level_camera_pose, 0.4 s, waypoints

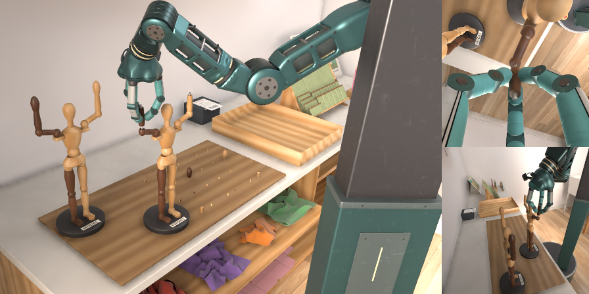R -163 418 957, 0 100 1, 71 1 -71, 10, tips 0 -13 152, 11 6 153, -12 7 152. Base. Camera 785, 3 46 89, 100 -6 0
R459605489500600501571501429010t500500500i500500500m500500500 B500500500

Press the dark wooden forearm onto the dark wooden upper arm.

R459605490502600508571504430000t500511495i485489490m513491492
